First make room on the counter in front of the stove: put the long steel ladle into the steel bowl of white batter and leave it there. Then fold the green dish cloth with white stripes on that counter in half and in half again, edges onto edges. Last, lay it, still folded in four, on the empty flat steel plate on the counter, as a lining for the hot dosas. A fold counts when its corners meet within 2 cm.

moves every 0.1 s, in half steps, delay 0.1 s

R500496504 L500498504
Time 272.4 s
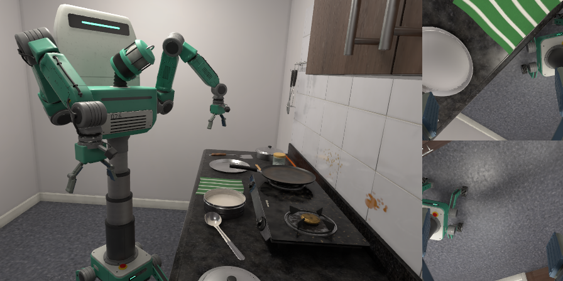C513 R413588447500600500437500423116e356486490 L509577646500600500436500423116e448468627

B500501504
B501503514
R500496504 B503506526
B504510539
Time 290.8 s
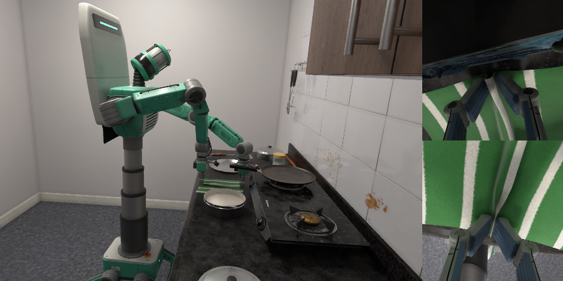C513 R491652617500600500493500400005e477523578 L547651613500600500492500400012e481566657

L494506504500500502494
hold
R498506498500500500490
hold
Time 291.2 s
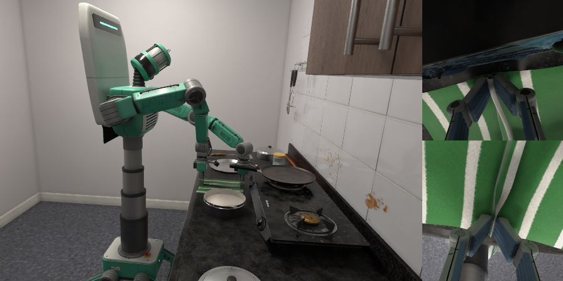C513 R491652617500600500492500400005e477523578 L547652613500600500493500400005e481566657

L492504504500500500490
hold
hold
R496506498
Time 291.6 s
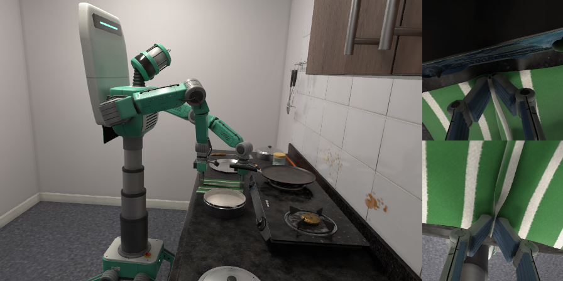C513 R491652617500600501492501400004e477523578 L547652613501600500493500400004e481565657

R498492500496500502500 L496490506496500502500
R498464502488500501500 L496464508490500501500
R500438506484500501500 L500436508486500501500
R498424508482500501500 L496418508484500501500
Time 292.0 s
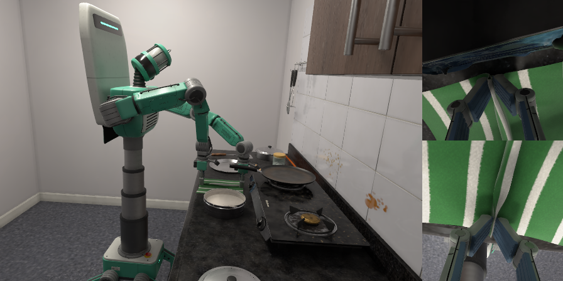C513 R491649617500600497492497400004e476521579 L547649613500600497493497400004e484557660

R497420510482500501500e493470488 L495416510482500503500
R501418510482500503500e497480480 L499416510480500503500
R506422508482500503500e495482490 L504420508480500503500
R504428508482500501500e490480505 L502424506482502503500
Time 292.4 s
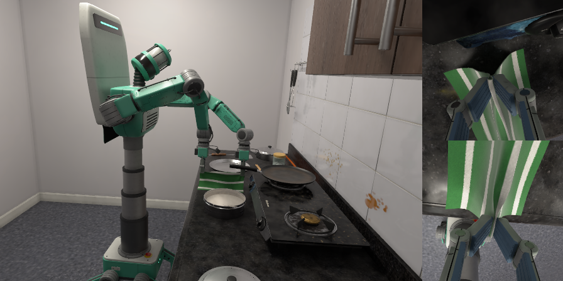C513 R492632619499599484493484402004e474512578 L547632615499599484493484402004e488537670

R502446506486500501500 L500444506486502501500
R498474504 L498472504
R498494500
hold
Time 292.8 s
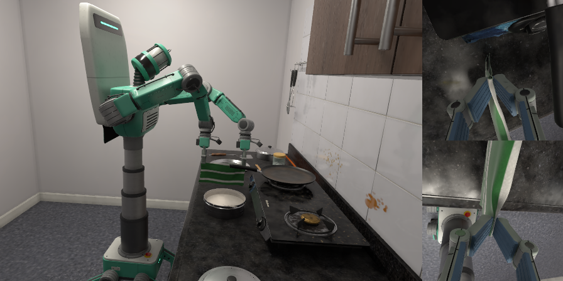C513 R492621621498597474493474404004e471508579 L548621616498597474492474404004e489529677

hold
hold
hold
hold
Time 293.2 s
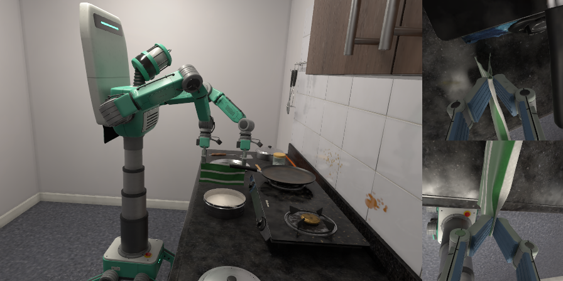C513 R493621620498597474493474404004e471508579 L548621616498597474492474404004e489529677

L496498498
hold
hold
hold
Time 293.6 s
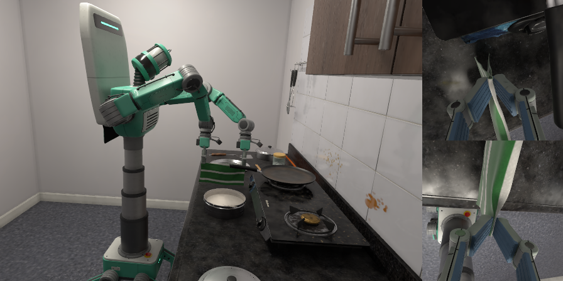C513 R493621620498597474493474404004e471508579 L548621616498597474492474404004e489529677

hold
hold
hold
hold
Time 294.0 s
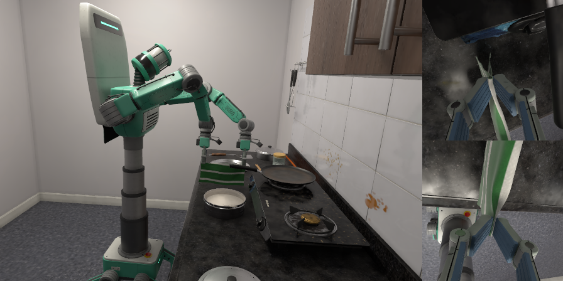C513 R493621620498597474493474404004e471508579 L548621616498597474492474404004e489529677

hold
hold
hold
hold
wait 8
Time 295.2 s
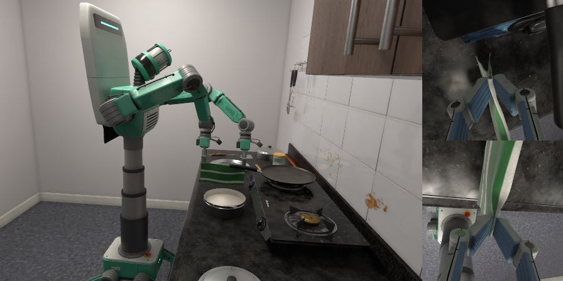C513 R493621620498597474493474404004e471508579 L548621616498597474492474404004e489529677

hold
hold
hold
hold
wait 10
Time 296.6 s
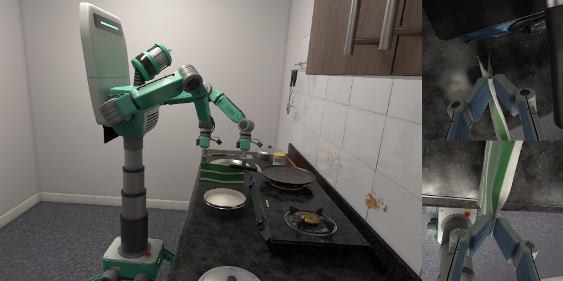C513 R493621620498597474493474404004e471508579 L548621616498597474492474404004e489529677

hold
hold
hold
hold
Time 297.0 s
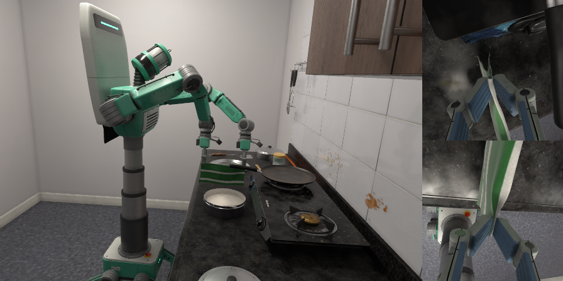C513 R493621620498597474493474404004e471508579 L548621616498597474492474404004e489529677

hold
hold
hold
hold
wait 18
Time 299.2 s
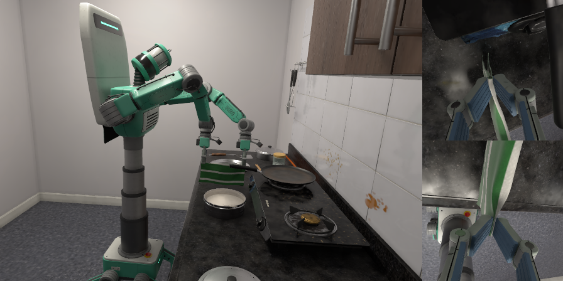C513 R493621620498597474493474404004e471508579 L548621616498597474492474404004e489529677

hold
hold
hold
hold
hold
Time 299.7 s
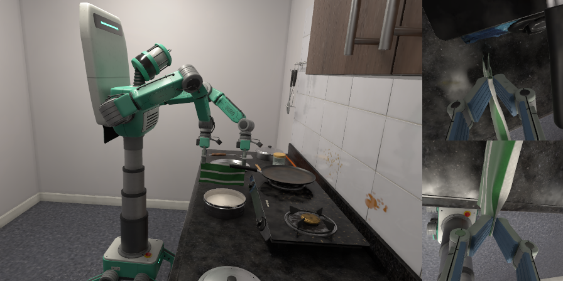C513 R493621620498597474493474404004e471508579 L548621616498597474492474404004e489529677

hold
hold
hold
hold
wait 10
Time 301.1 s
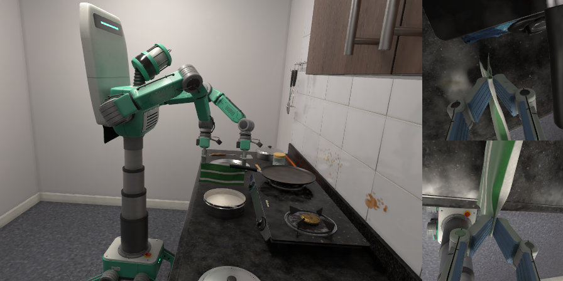C513 R493621620498597474493474404004e471508579 L548621616498597474492474404004e489529677

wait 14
R499512520e516536503 L499512520
R500530540498500498500e528568508 L502528540
R501538548e527578512 L503538550
R503538548e523578511 L503538550498500500500
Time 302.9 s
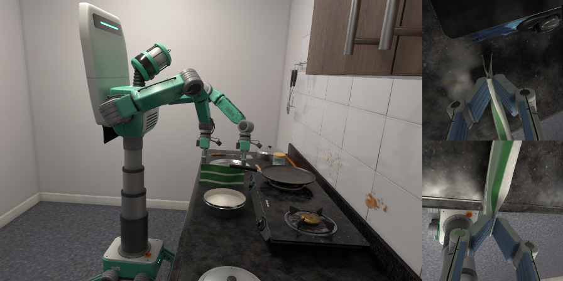C513 R493624624498597474493474404004e474515580 L548624620498597474492474404004e490530680

R501540546e521584511 L499538548
R499540544500500500500e513578521 L497538544
R500540540e509580521 L500538540
R500540538500500498500e507584516 L500540538
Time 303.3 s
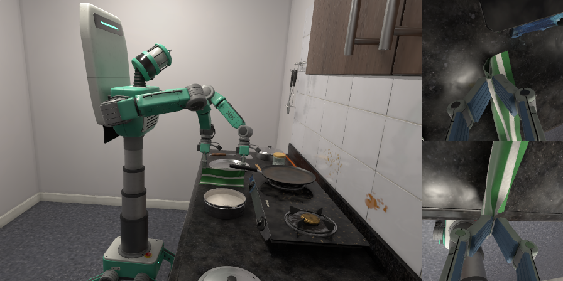C513 R494634635498596473493473404004e478531583 L549634631498596473492473404004e492534687

R500540534e503580516 L500540536
R500538532 L502538534
R500538532e493570524 L498536534498498500500
R500532532e491572521 L498532532
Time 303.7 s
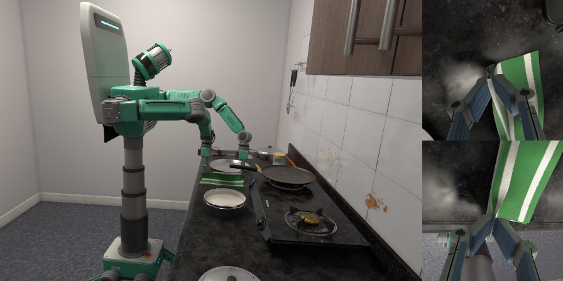C513 R495643643498596473492473404004e478546588 L550643639498596473492473404004e493540691

R500526530500500500500e487564521 L500524532
R500516528500500498512e485548523 L500514528500500500512
R497510516e489532513 L497510518
hold
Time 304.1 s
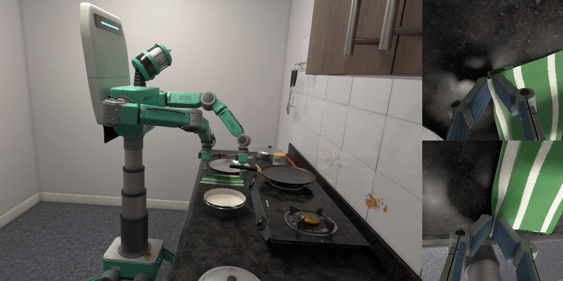C513 R495650651498596472492472404004e476560592 L550650646497596472493472404004e494544696

R498498498500500500500
hold
L496496498
R498494498 L496492500500502498500
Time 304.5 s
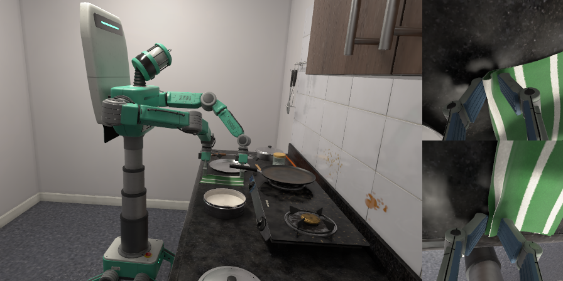C513 R495650651498596472492472404016e475561593 L550650647498596472493472404016e494544696

R498480504 L496472508502508498500
R496464508 L493452516502514498507
R490454493504500498500e513478479 L489450511502522496500
R486452471508500498500 L484460503504532494512
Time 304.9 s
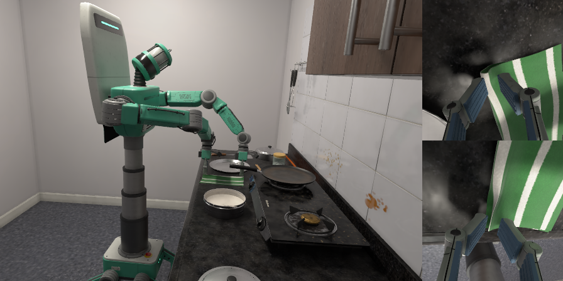C513 R495647652498596472492472404016e475558593 L550645649497596473487473405016e494540698

R485452453510500499500 L482468497506536494500
R481452447510500501500 L484468495506536496512
R479454447510500501500e520468425 L482470495504536496500
R479456447510500501500 L480472495504536494503
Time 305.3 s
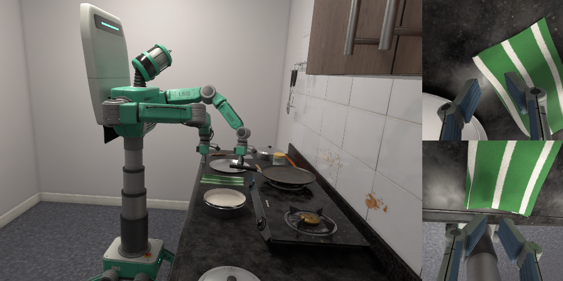C513 R492637644499598479492479403016e481549579 L547638649495597478463477410032e493533699

R481458445508500500500 L480476493504536494500
R481460445508500500503 L477482491504536494500
R481462443508500500500e502476428 L475482489506536494500
R481464441506500500507e498478424 L475484487506536494503
